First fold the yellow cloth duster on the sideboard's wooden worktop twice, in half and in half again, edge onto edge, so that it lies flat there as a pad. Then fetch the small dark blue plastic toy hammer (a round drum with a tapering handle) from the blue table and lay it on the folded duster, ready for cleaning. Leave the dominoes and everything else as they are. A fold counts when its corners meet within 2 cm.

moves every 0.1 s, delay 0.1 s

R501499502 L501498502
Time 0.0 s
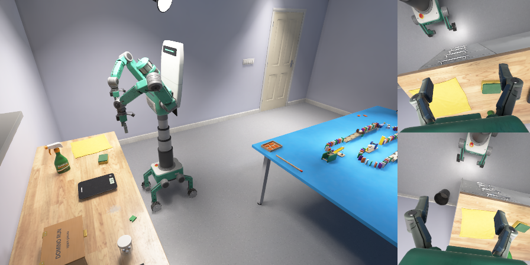C528 R315674716500600500548500412116e326583793 L354695632500600500548500412116e426596619

B502504500
B508514500
L500499500 B515529500
B522542500
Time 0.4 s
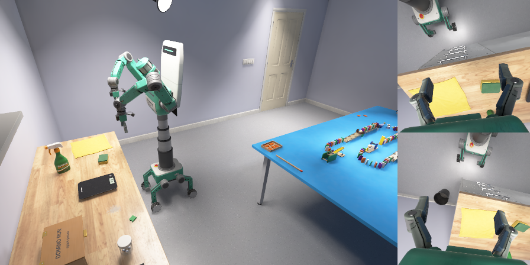C528 R315674715500600499548499412116e326583790 L354694630500600499548499412116e426596616

R503499490 B526550500
B528553500
B527551500
B524543500
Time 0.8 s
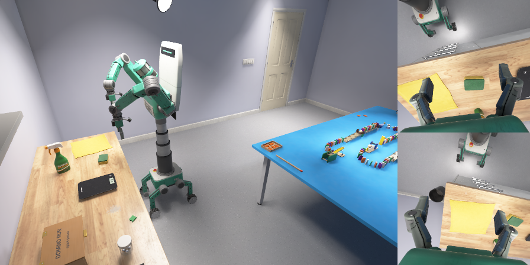C528 R316674689500600500548500412116e327584767 L355695605500600501548500412116e427597594

B518531500
B510517500
hold
hold
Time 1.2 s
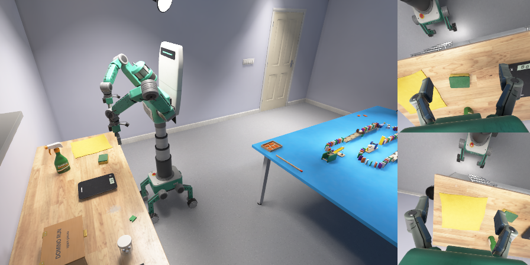C528 R316675674500600501548501412116e326583754 L355696590500600501548501412116e425596580

hold
hold
L502501495
hold
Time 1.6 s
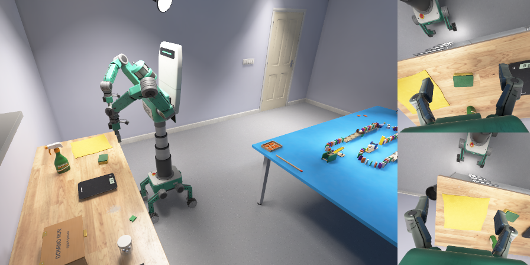C528 R314674679500600500548499412116e325583755 L354694595500600500548499412116e425595581

hold
hold
hold
hold
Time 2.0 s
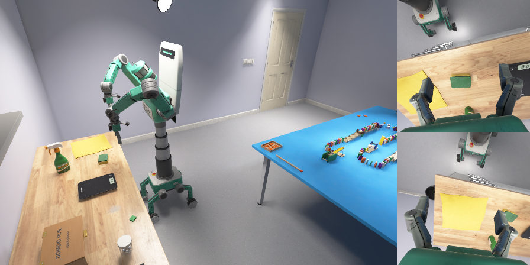C528 R316674676500600501548501412116e326583752 L355695592500600501548500412116e426596579

R500499503 L500498503 B500500500
hold
hold
hold
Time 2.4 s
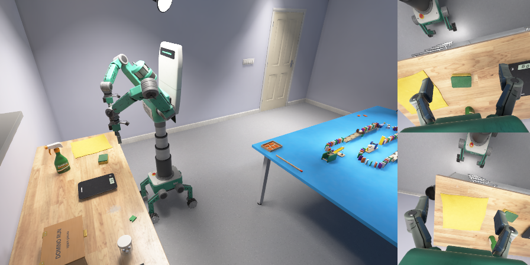C528 R316674677500600500548500412116e326583753 L355695593500600500548500412116e426596579

hold
R493502500500504501495 L492500505500504501495
R486506498500509502486 L482502510501509503486
R478510495500514502500 L472505514501514504500
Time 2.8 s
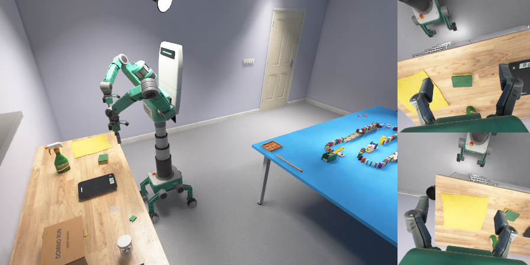C528 R314675676499600500544501410116e326583752 L353695593499600501545501410116e425596579

R474512493501517502477 L467506515501517505477
R472512493501519503500 L464507517501518505500
R472512493500519503480 L464506518501518506483e472516496
R472512493500519503500 L464506518501519506500
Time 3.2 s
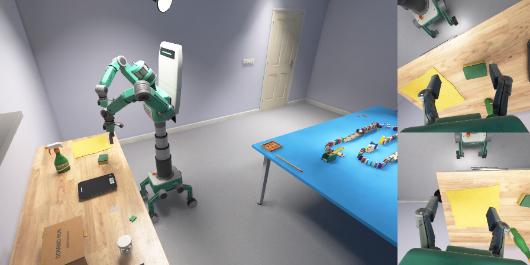C528 R303680672496600502522503402089e326585745 L339699599494600503522504403089e415600579

R472513493500519504492e493513478 L464506517501519506491
R472513493501519504500e494514478 L464507517502519506500
R473513494500519504491 L464507518502519506491
R475513494500518503500 L466506517502519506500
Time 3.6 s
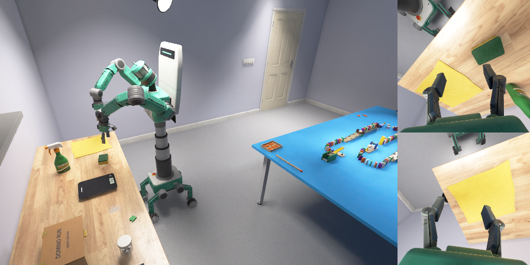C528 R292686669493600505495504400071e325590737 L324702605487599508495507400071e404607578

R477513494500518503491 L468506516501519506491
R478514495501519503500 L472507515501518507500
R480514495501519504491 L474507514501518506492
R481513496500519504500 L477507512502519506500
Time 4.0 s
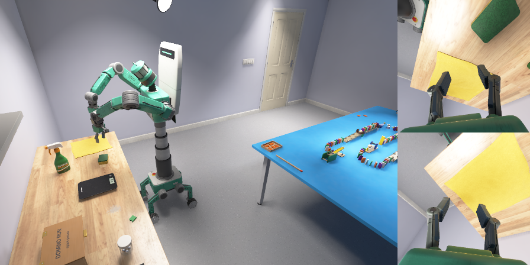C528 R282692666491599508468505405053e323595728 L311705611482598514469507405052e394614579

R481515496500519504500 L477508512502519506497
R477522494500519503500 L472513514501519506500
R472531492501519503496 L466517517501519506500e471535505
R470537493501519503500 L465521518501518506500e470539507
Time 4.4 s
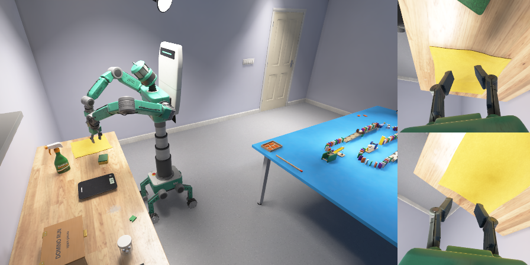C528 R273700663489599512444504417044e322602719 L300710616480596521444506418045e387623579

R474538494500518504500 L468522516501518506496
R480536495500517504500 L474520514501518506500
R484532497500516504496e486539485 L479517512501516506500
R489527498500513503500 L485514509501513505500
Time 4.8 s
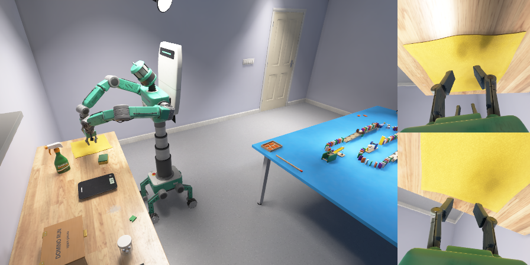C528 R262716660489598516424502435040e317618710 L287719622479594528424502435041e376637582

R492519500500509502500 L490510506501509503500
R496509500499505501500e492517498 L496505504
Re493510501 L500500502500501501500
hold
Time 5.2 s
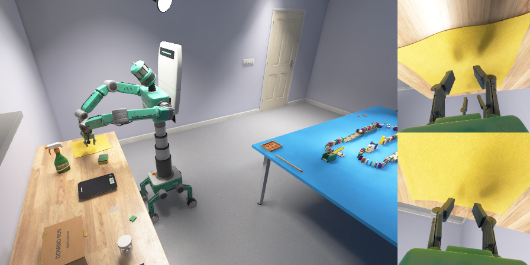C528 R259724659489598517417500444040e313627707 L283723624479593531417501444041e372645584

hold
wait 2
R502498502 L501497502
R502497503 L501496503
hold
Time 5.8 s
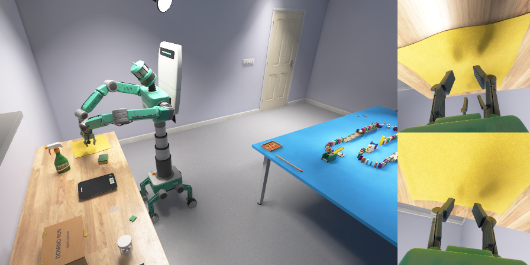C528 R259723659489598517417500444040e313627708 L284723624479593531417500444041e372644583

hold
hold
R501504502 L500505502
R502510503 L500511503
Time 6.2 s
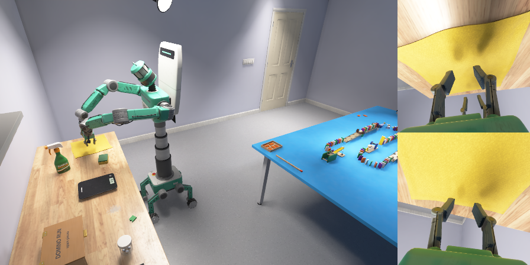C528 R260723659488598517417500444040e313626708 L284723624479593531417500444041e372644583

R502516503501500500500 L500517504
R501517503 L500517503
R501517502 L501516502499501500500
R500513502 L501514502
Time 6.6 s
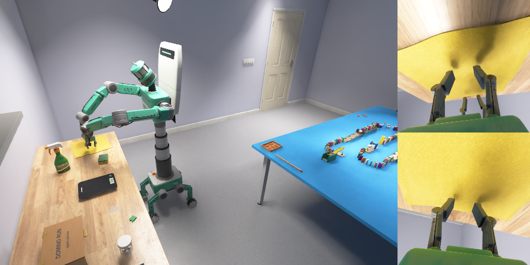C528 R260730660489598518417501444040e312630706 L283730625479593531417500444041e371647584

R501510502 L501510502
R501506502 L501506502
L501502501500500500497
R501500501 L501501501500500500509
